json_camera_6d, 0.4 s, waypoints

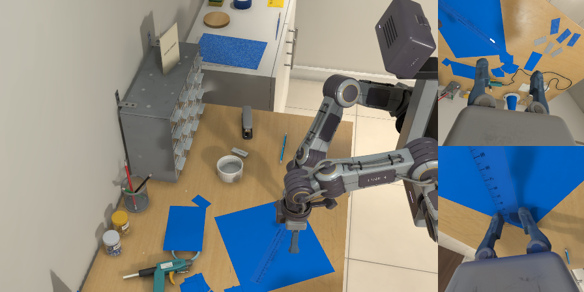R 242 198 1740, 4 69 73, -88 -32 35, 25. L 181 215 1326, 2 71 71, -4 71 -71, 72. Base. Camera 1400, -2 -71 -71
{"right": {"position": [0.242, 0.198, 1.740], "rotation": [-0.469, 0.656, -0.592, -0.882, -0.318, 0.347], "gripper": 0.025}, "left": {"position": [0.181, 0.215, 1.326], "rotation": [0.999, 0.014, -0.042, -0.040, 0.707, -0.706], "gripper": 0.072}, "base": [0.000, 0.000, 0.000]}

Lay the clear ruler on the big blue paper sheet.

{"right": {"position": [0.241, 0.205, 1.745], "rotation": [-0.470, 0.651, -0.596, -0.882, -0.321, 0.344], "gripper": 0.066}, "left": {"position": [0.181, 0.215, 1.326], "rotation": [0.999, 0.014, -0.042, -0.040, 0.708, -0.705], "gripper": 0.072}, "base": [0.000, 0.000, 0.000]}
